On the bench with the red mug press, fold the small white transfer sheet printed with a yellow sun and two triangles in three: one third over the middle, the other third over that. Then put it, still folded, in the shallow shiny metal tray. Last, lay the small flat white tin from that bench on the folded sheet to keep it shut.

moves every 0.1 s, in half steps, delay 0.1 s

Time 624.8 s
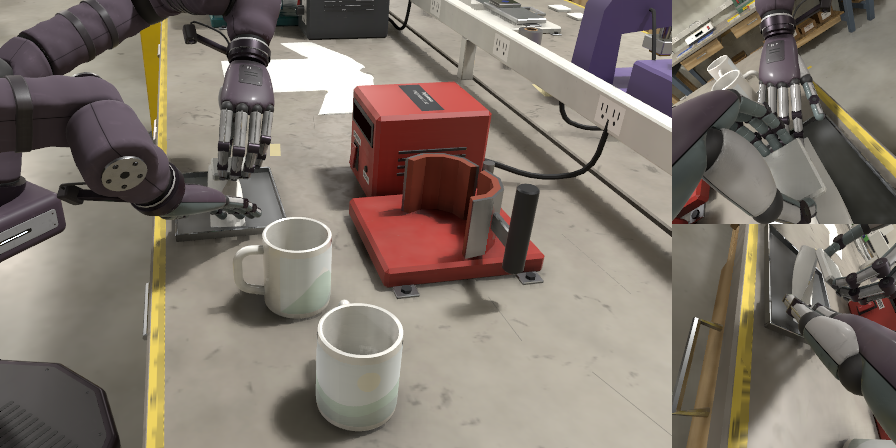C531 R457628429516599495527500596032t561618583i527659609m504671616r482662611l459636596e360561373 L464608473486598485493514599065t517499640i521420641m504420641r488421636l473425621e412571577

L494512499495500497500
Rm502496505 L491512500495500497500
L491512500494500499500
L489512499e497522510
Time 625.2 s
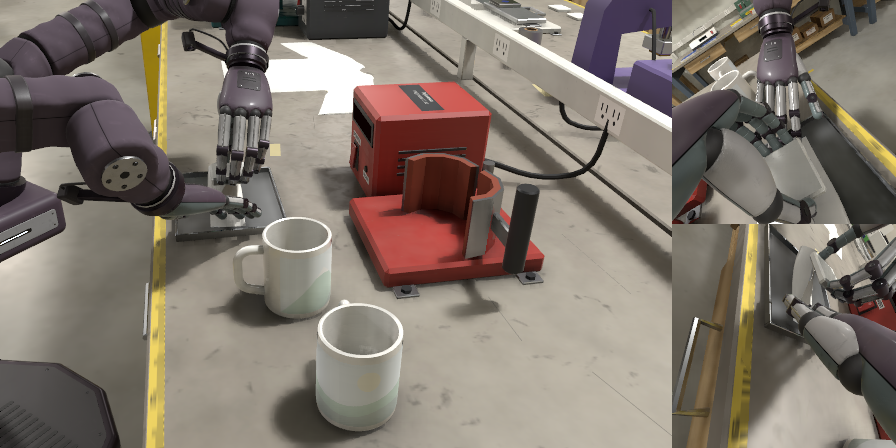C531 R457628429516599495527500596032t561618583i527659609m504671616r482662611l459636596e360561373 L463610473487598482494517598065t517499640i521420641m504420641r488421636l473425621e411573579

L490512497496500500500
L492512498496500500500
L492514498
L494514499496500498500
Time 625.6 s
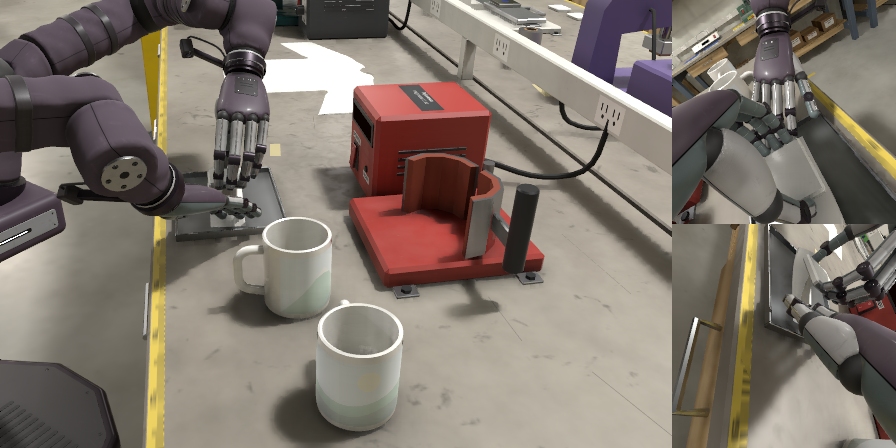C531 R457628429516599496527500596032t561618583i527659609m504671616r482662611l459636596e360561373 L462612473487597480494519598065t517499640i521420641m504420641r488421636l473425621e411576580

Rm501496504 L494514499
L494512499
L496512500498500499500
Rm501497504 L496514500
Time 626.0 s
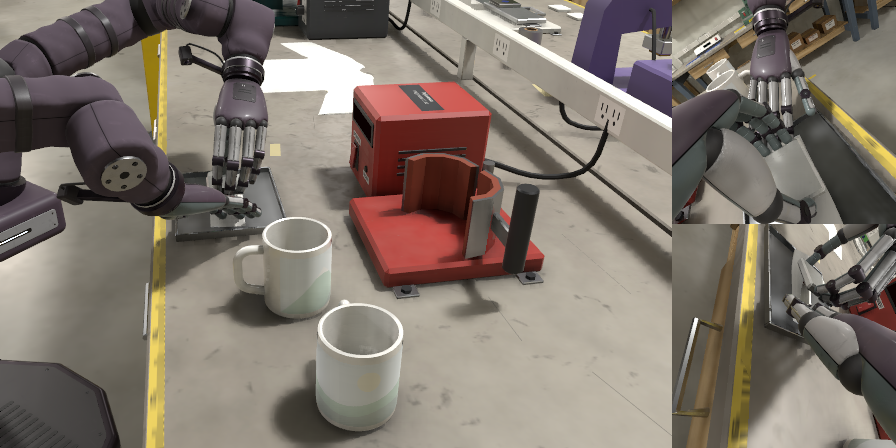C531 R457628429516599496527500596032t561618583i527659609m504670616r482662611l459636596e360561373 L462614473487597479494521598065t517499640i521420641m504420641r488421636l473425621e410577581

L496514498
L496514498
L496512498
L496512498
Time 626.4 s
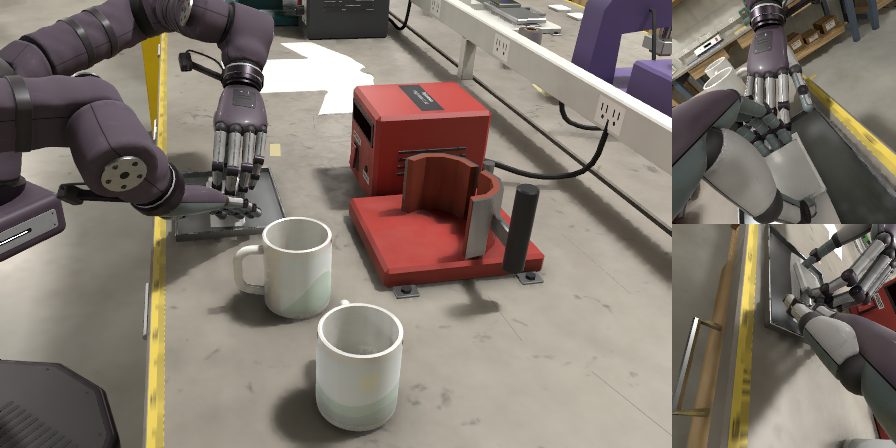C531 R457628429516599496527500596032t561618583i527659609m504671616r482662611l459636596e360561373 L461617473487597478494521598065t517499640i521420641m504420641r488421636l473425621e410578581

Rm501496504 L496510500
L496508500
hold
R498498499500500500500 L498498499
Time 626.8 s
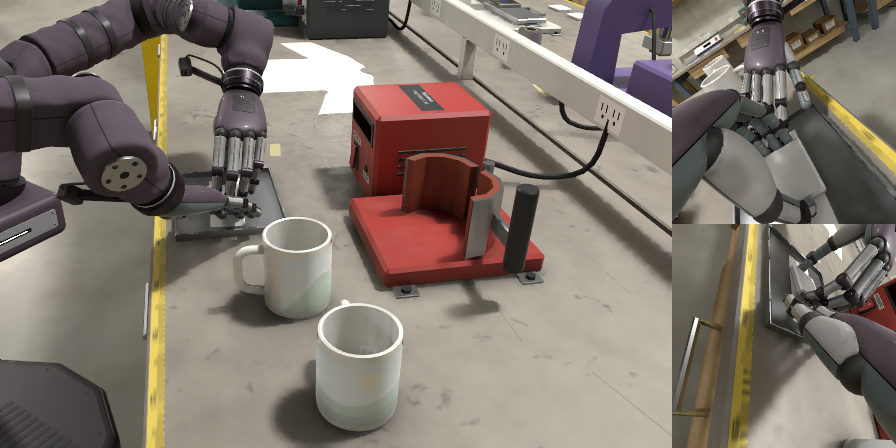C531 R457628429516599496527500596032t561618583i527659609m504671616r482662611l459636596e360561373 L461618472487597478494521598064t517499640i521419641m504420641r488421636l473425621e410578581

hold
hold
hold
hold
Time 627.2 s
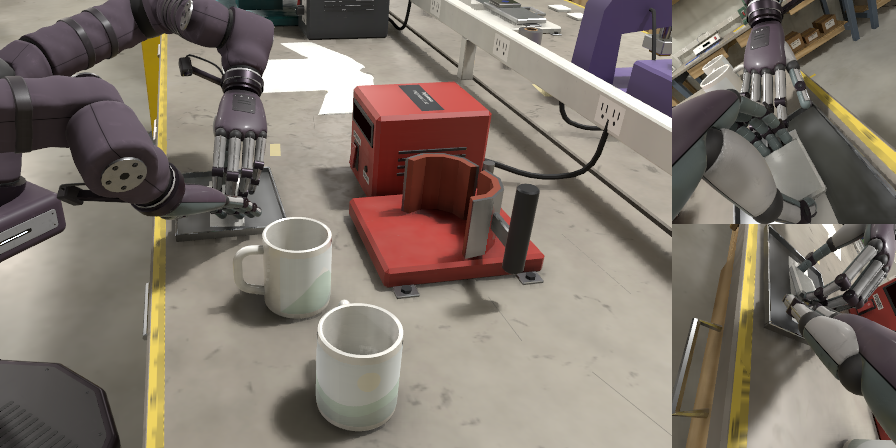C531 R457627429516599496527499596031t561618583i527659610m505670617r482662611l459636596e360561373 L461618472487597478494521598064t517499640i521419641m504420641r488421636l473425621e410578581

hold
hold
Rm500498502 L497500501
hold
hold
Rm499498502
hold
L498502499
Rm499499502
Rm499499501
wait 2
R497496496m500499501
R498492490
R497488485 L496500500
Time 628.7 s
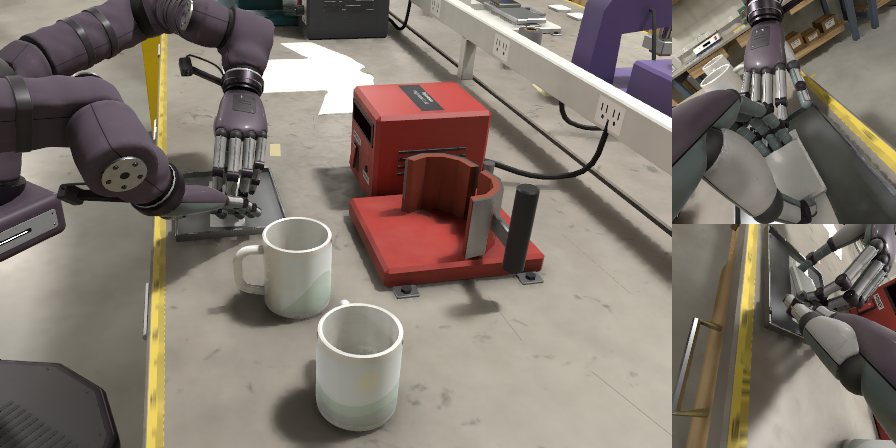C531 R457628429516599496527500596032t561618583i527659609m504670617r482662611l459636596e360561373 L461618472487597479494521598064t517499640i521419641m504420641r488421636l473425621e410578581

R498484478m500500501
R496480473m500501499
R496478469
R493474467
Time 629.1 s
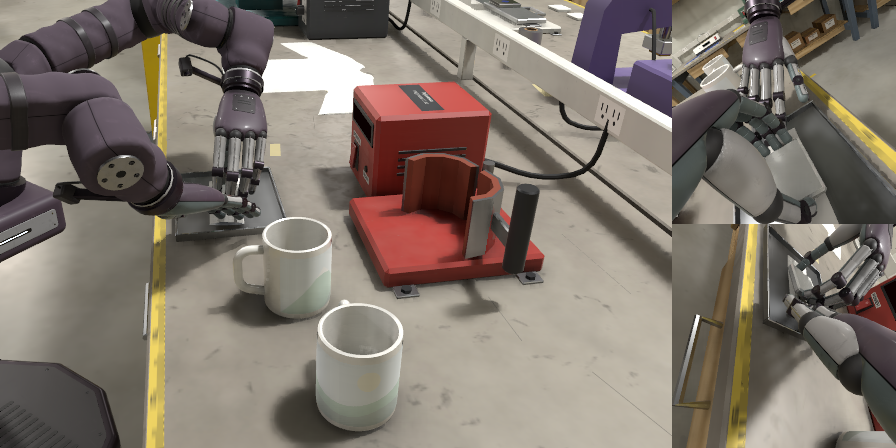C531 R457625425516599496527500596032t561618583i527659609m504670617r482662611l459636596e358561372 L461618472487597479494521598064t517499640i521419641m504420641r488421636l473425621e410578581

R489472469
R484470469
R484470471
R482470470
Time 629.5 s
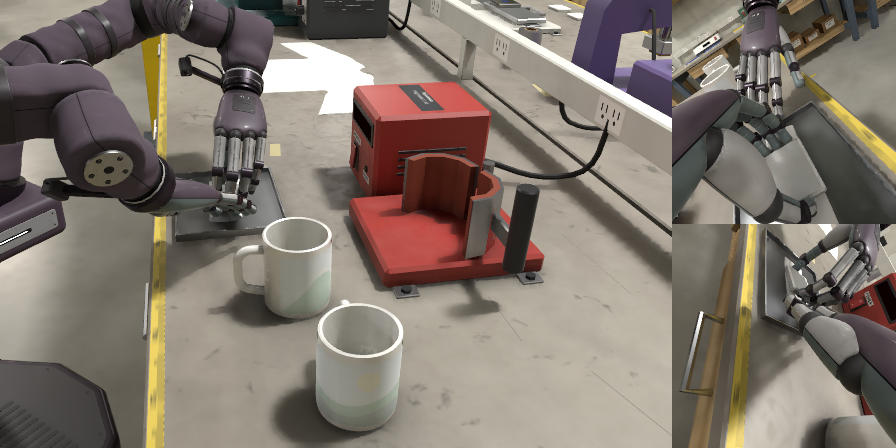C531 R456622421516599496527500596032t561618583i527659609m504670616r482662611l459636596e357560371 L461618472487597478494521598064t517499640i521419641m504420641r488421636l473425621e410578581

R481470472
R479470471
R476470472
R473470474
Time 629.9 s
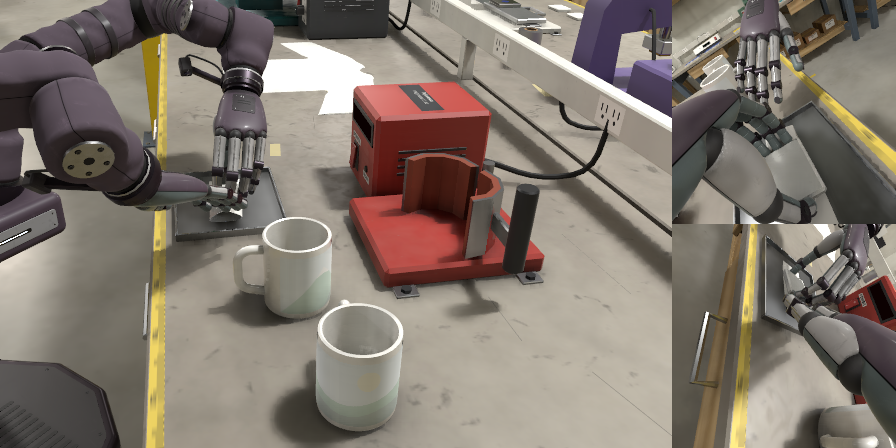C531 R453617416516599496527500596032t561618583i527659610m504670616r482662611l459636596e352557368 L461618472487597478494521598064t517499640i521419641m504420641r488421636l473425621e410578581

R472472476
R470474475
R470476475 L498502499
R467476476
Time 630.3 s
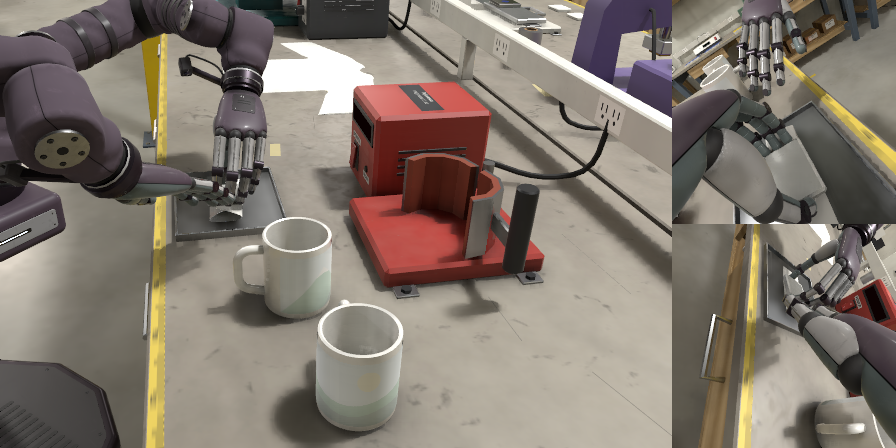C531 R449614413516599496527500596032t561618583i527659610m504670616r482662611l459636596e349555367 L461618472487597478494521598064t517499640i521419641m504420641r488421636l473425621e410578581

R467474476
R466476478 L497500501
R468478479
R468478483e473494488
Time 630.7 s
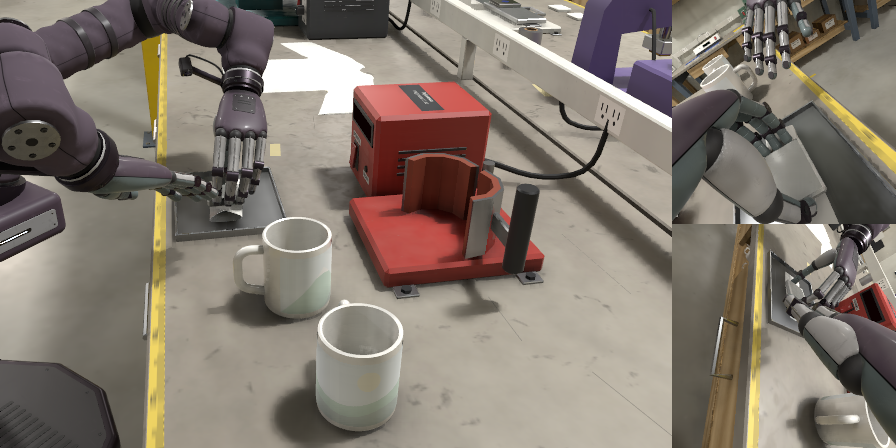C531 R445610409516599496527500596032t561618583i527659610m504670616r482662611l459636596e344553365 L461618472487597479494521598064t517499640i521419641m504420641r488421636l473425621e410578581

R471480487
R476484490 L496502498
R482488491
R488492493 L496500498
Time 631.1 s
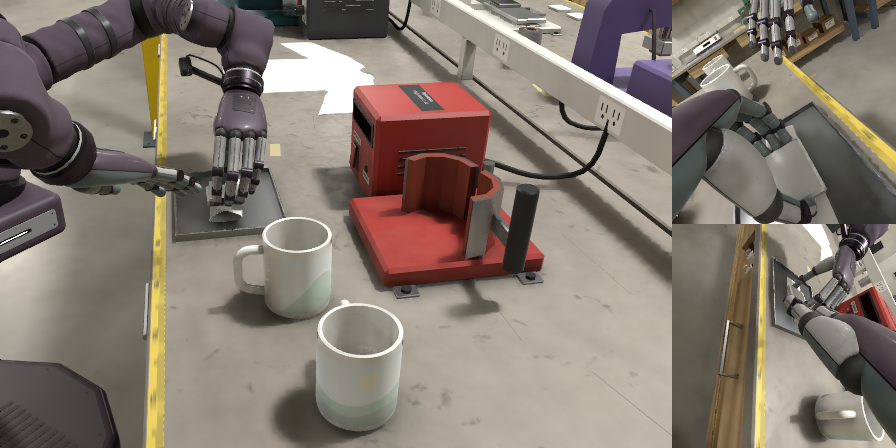C531 R441607407516599496527500596032t561618583i527659610m504670616r482662611l459636596e340552364 L461618473487597478494521598064t517499640i521419641m504420641r488421636l473425621e410578581

hold
hold
hold
L497502501
hold
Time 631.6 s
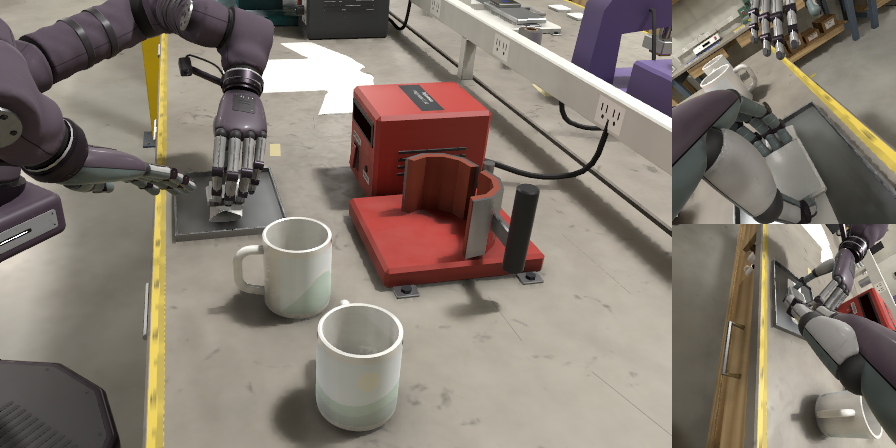C531 R439606406516599496527500596032t561618583i527659609m504670616r482662611l459636596e338551363 L461618473487597479494521598064t517499640i521419641m504420641r488421636l473425621e410578581

L497500501
L498500499500500500500
L496500498502500501500
L497500496504500500500
L497502496508500502500
L497502496511500501500
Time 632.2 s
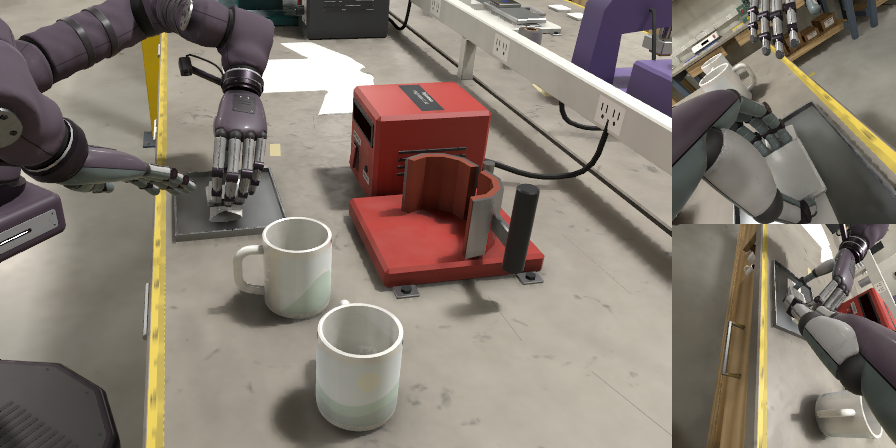C531 R439606406516599496527500596032t561618583i527659610m504670616r482662611l459636596e338551363 L461618472487597480494519598065t517499640i521419641m504420641r488421636l473425621e410578581

L498502495512500502500
L498500495512500502500
L498500495512500502500
L500500496512500502500
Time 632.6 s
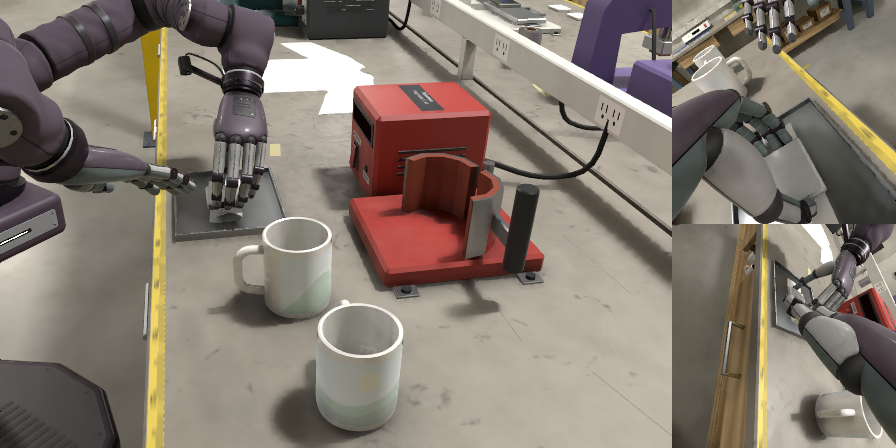C531 R439606406516599496527500596032t561618583i527659610m504670616r482662611l459636596e338551363 L461619472486598487494512599065t517499640i521419641m504420641r488421636l473425621e412573578

L499500497512500502500
L499500497
L497500496506500501500
hold
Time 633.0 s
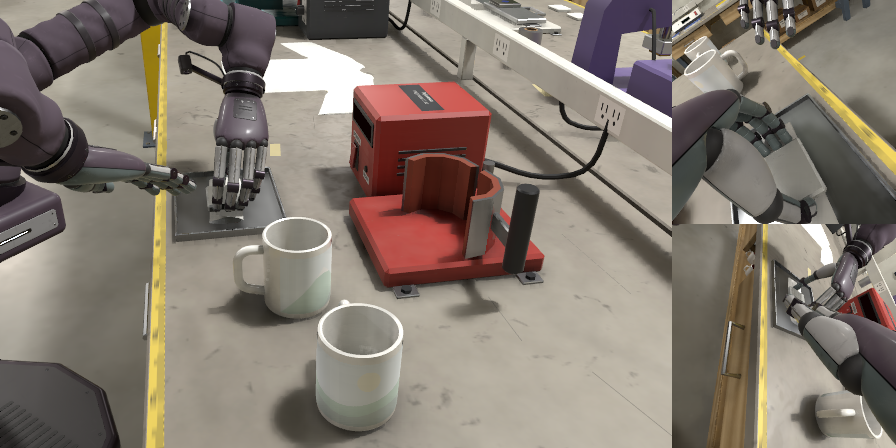C531 R439606406516599496527500596032t561618583i527659610m504670616r482662611l459636596e338551363 L461619472484598492494507600065t517499640i521419641m504420641r488421636l473425621e414571575

hold
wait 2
Lt499488500i499509499m500506499r500502500l500501500
Lt500495500i500503500m500502500r500501500
Lt500501500i500499500m500499500r500499500l500499500
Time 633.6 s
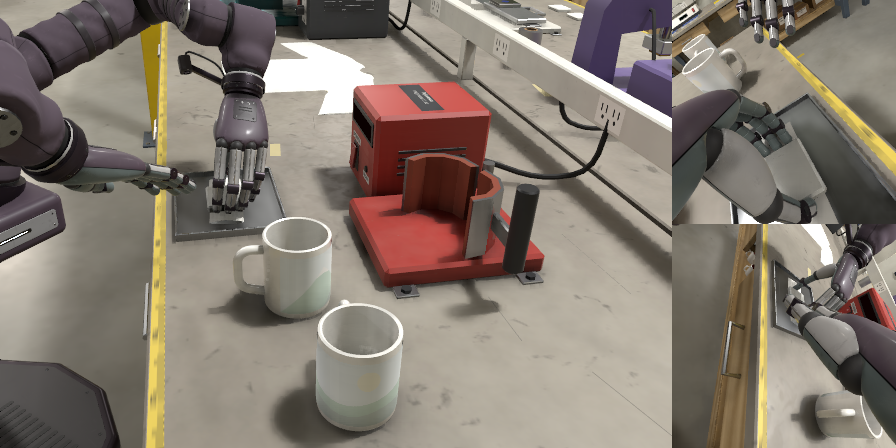C531 R439606406516599496527500596032t561618583i527659610m504670616r482662611l459636596e338551363 L461619472484599493494506600065t517500640i521419641m504420641r488421636l473426621e414570575

Lt500503500i500497500m500497500r500497500l500496500
Lt500505500i500495500m500495500r500495500l500494500
Lt499510499i500489499m500488499r500488500l500485500
Lt498506499i500492499m500491499
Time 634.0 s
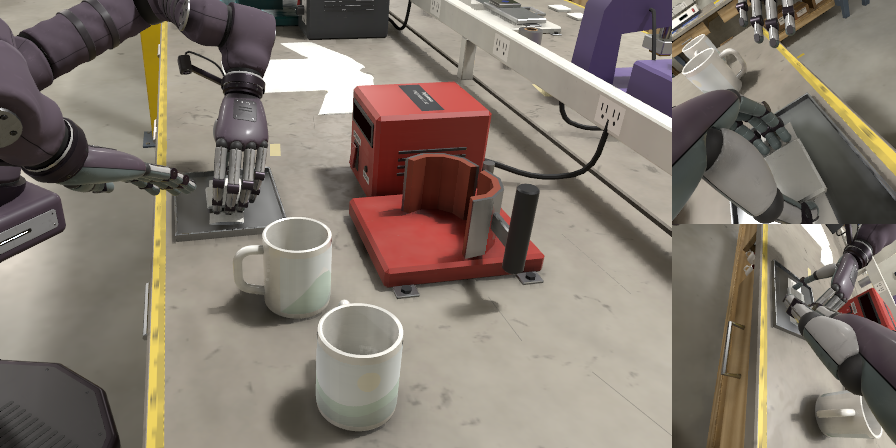C531 R439606406516599496527500596032t561618583i527659609m504670616r482662611l459636596e338551363 L461619472484599493494506600078t517506640i521413641m504413641r488414636l472418621e414570575

Ll500490500
Lt499499500l500494500
hold
Li500501500
Lt500499500
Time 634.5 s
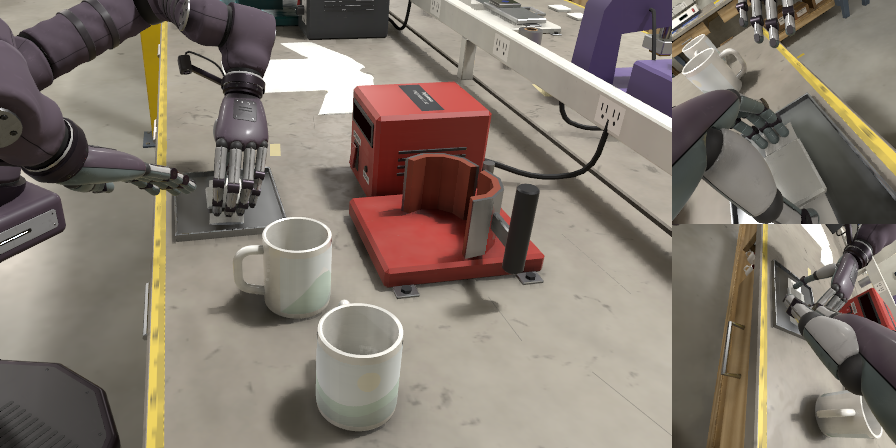C531 R439606406516599496527500596032t561618583i527659610m504670616r482662611l459636596e338551363 L461619472484599493494506600084t515508639i521409640m504408640r488408636l472406621e414570575

L498496499m500501500
L498492499
L498486499
L498476499
L496464498
L497450501
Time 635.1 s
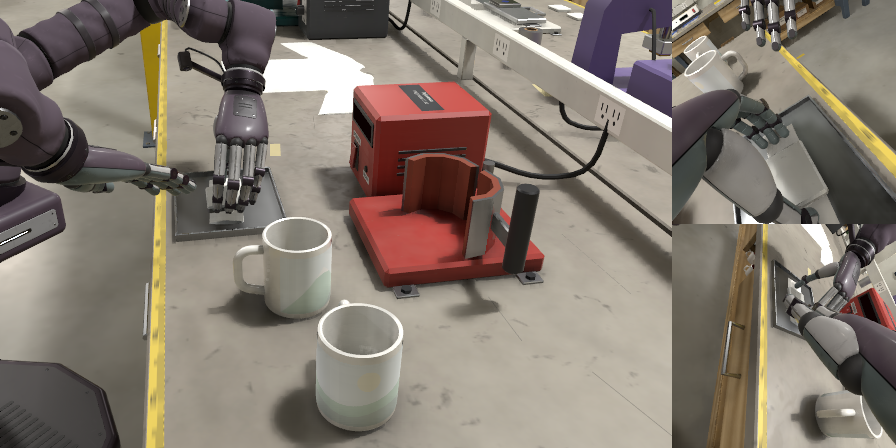C531 R439606406516599496527500596032t561618583i527659610m504670616r482662611l459636596e338551363 L462618471484599493494506600084t515508639i521409640m504409640r488408636l472406621e414569575

L495440504
L495434509
L493434514
L491438522500498500500e484488510
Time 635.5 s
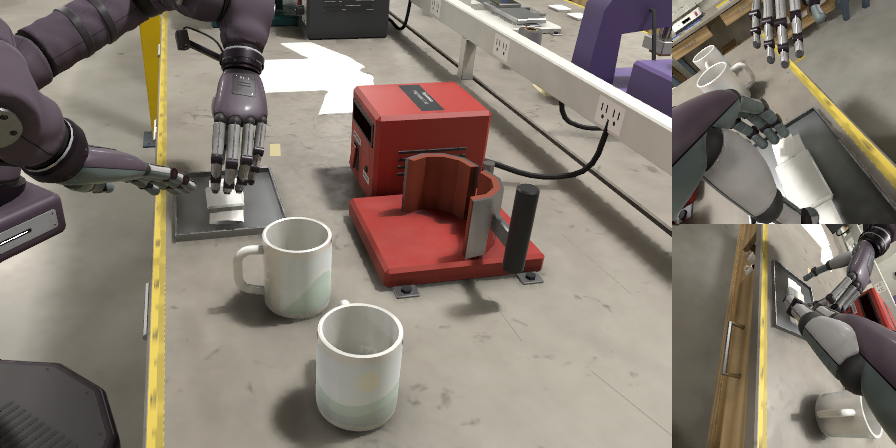C531 R439606406516599496527500596032t561618583i527659610m504670616r482662611l459636596e338551363 L461608472485599493494506600084t515508639i521409640m504409640r488408636l472406621e412566574

L487444534498498499500
L482450543495496497500
L478454550494496495500
L477460556492494494500
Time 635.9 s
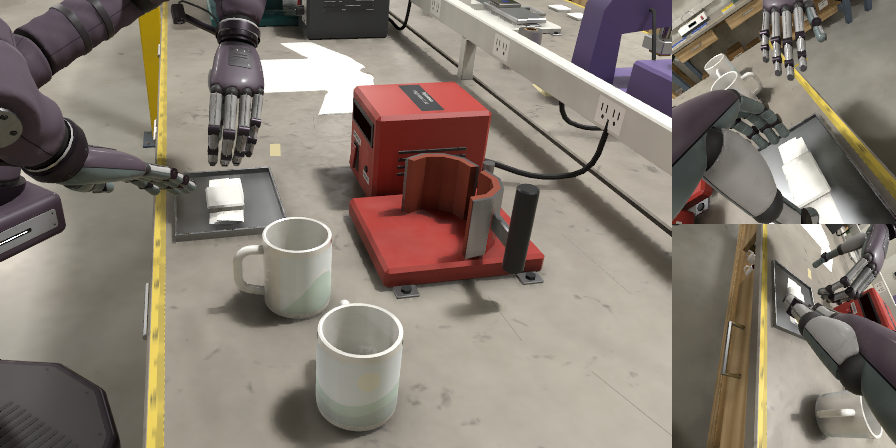C531 R439606406516599496527500596032t561618583i527659610m504670616r482662611l459636596e338551363 L459600478486599491492508599084t515508639i521409640m504409640r488408636l472406621e407565578

L477464558490494493500
L476468559490494493500
L473472560489494492500
L470474561490494493500e442534546
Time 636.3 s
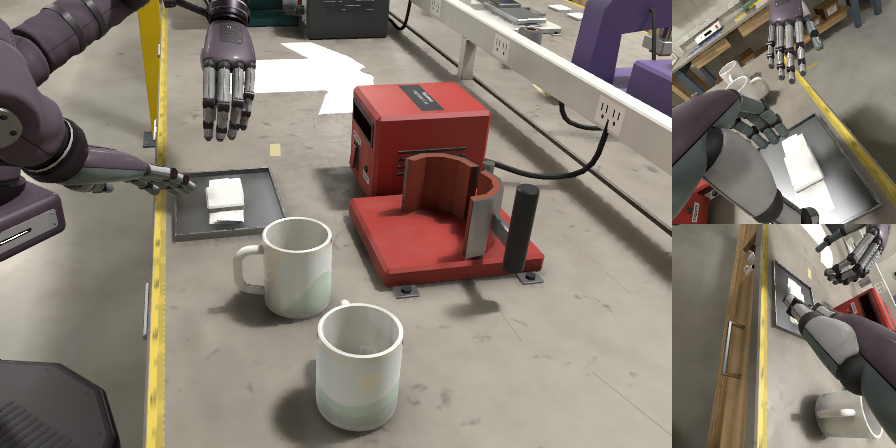C531 R439606406516599496527500596032t561618583i527659610m504670616r482662611l459636596e338551363 L457595486490598486490513599084t515508639i521409640m504409640r488408636l472406621e401566584

L467476562490494493500
L467476562490496493500
L467476564492496494500
L467478562492496494500
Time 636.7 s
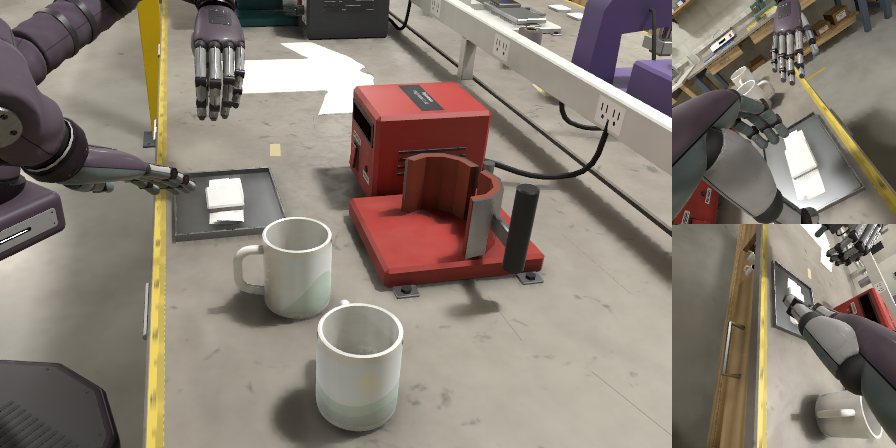C531 R439606406516599496527500596032t561618583i527659610m504670616r482662611l459636596e339551363 L452592496495598479487520597084t515508639i521409640m504409640r488408636l472406621e389573592

L467480562493496492500
L467482562493496492500e442540528
L469482563493496492500
L465484563493496492500
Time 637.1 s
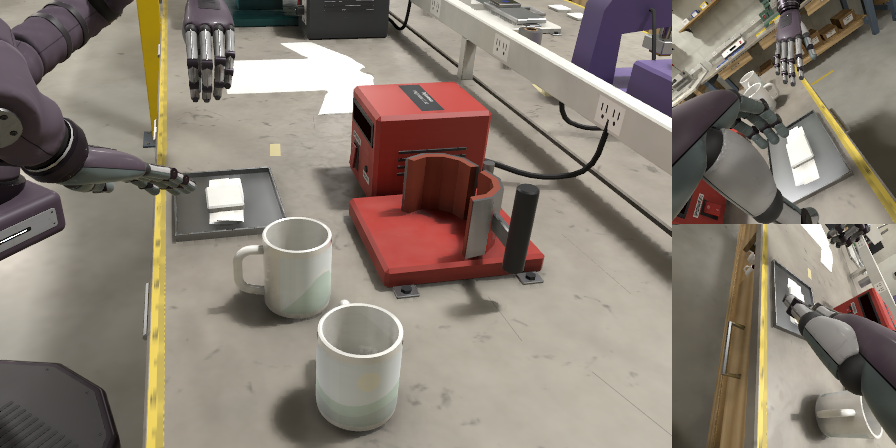C531 R439606406516599496527500596032t561618583i527659609m504670616r482662611l459636596e339551363 L448589504499597476486524596084t515508639i521409640m504409640r488408636l472406621e382577596

L463486562493496492500
L463488562493496492500
L466490561495498493500e436528514
L469492556495498493500e432510509
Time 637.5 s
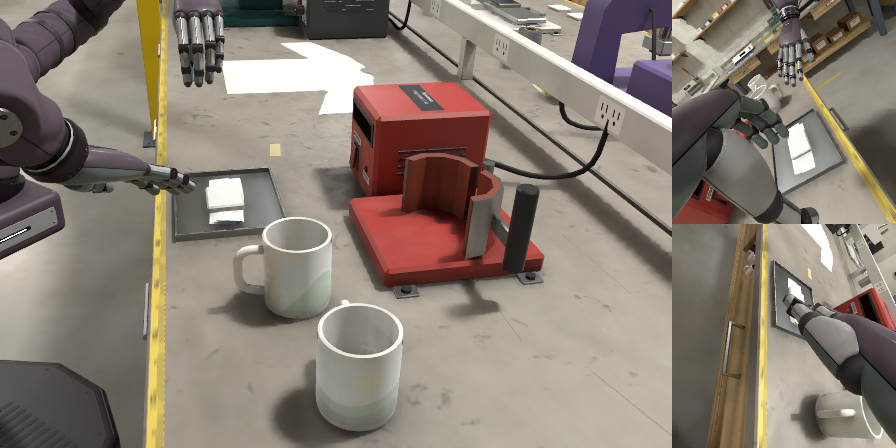C531 R439607406516599496527500596032t561618583i527659610m504670616r482662611l459636596e339551363 L443587515505596472485529595084t515508639i521409640m504409640r488408636l472406621e370585600

L470494548e431492507
L475496539497498496500e437484503
L480498530497498496500e448484500
hold
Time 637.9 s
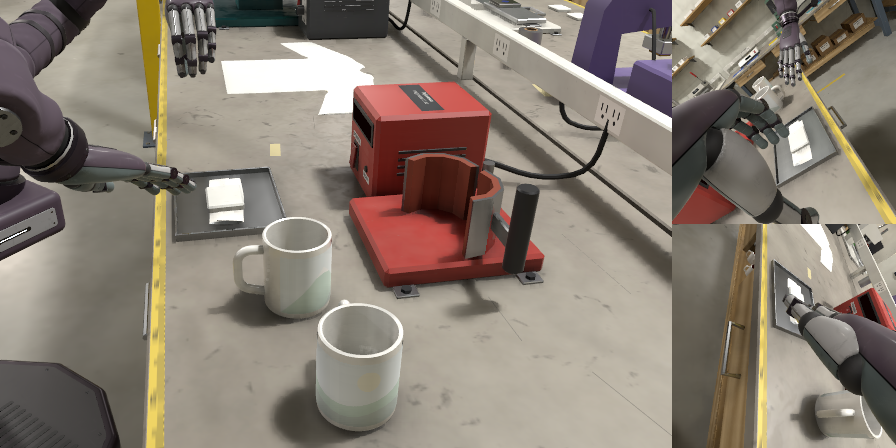C531 R439606406516599496527500596032t561618583i527659609m504670616r482662611l459636596e339551363 L440586521507595470485531594084t515508639i521409640m504409640r488408636l472406621e362584601

L491498509
hold
hold
hold
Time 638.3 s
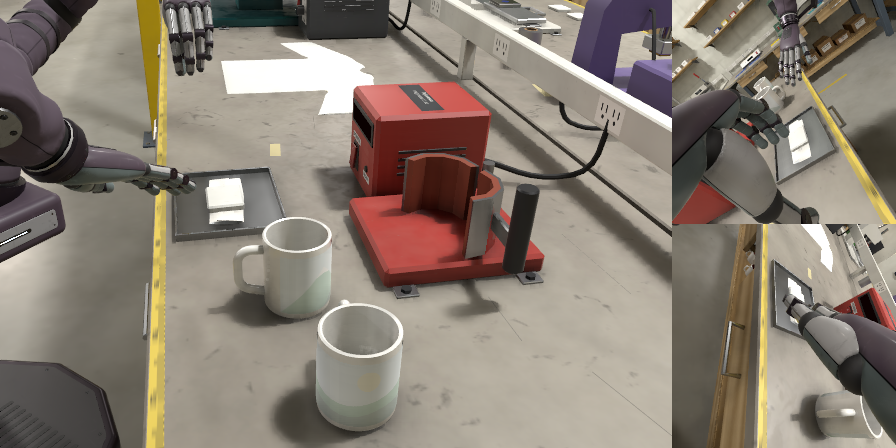C531 R439606406516599496527500596032t561618583i527659610m504670616r482662611l459636596e339552363 L439587523508595469485532594084t515508639i521409640m504409640r488408636l472406621e358583601

hold
hold
hold
hold
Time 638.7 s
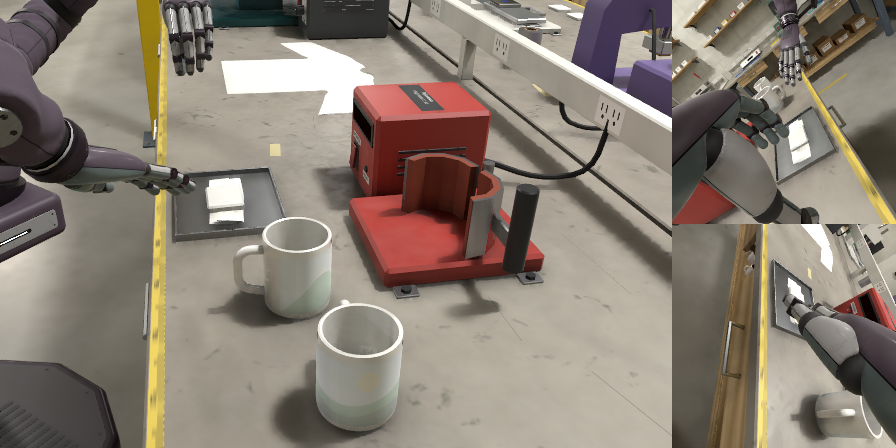C531 R439606406516599496527500596032t561618583i527659610m504670616r482662611l459636596e339552363 L439587523508595469485531594084t515508639i521409640m504409640r488408636l472406621e358583601

hold
hold
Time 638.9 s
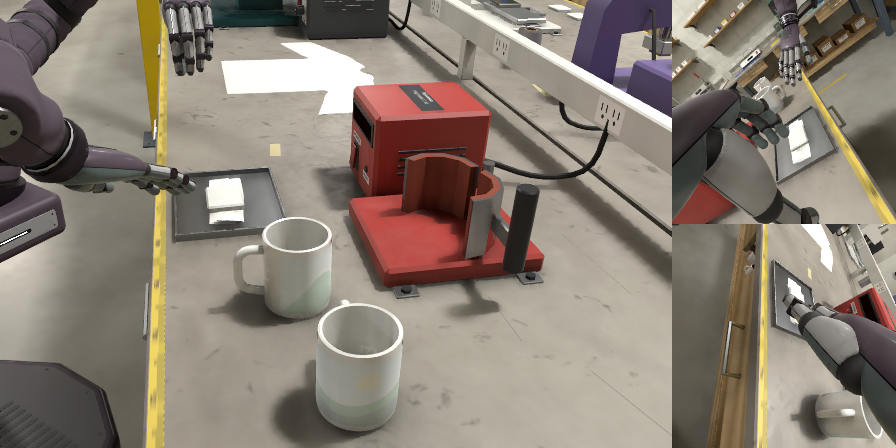C531 R439606406516599496527500596032t561618583i527659610m504670616r482662611l459636596e339552363 L439587523508595470485531594084t515508639i521409640m504409640r488408636l472406621e358583601

hold
hold
hold
hold
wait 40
done
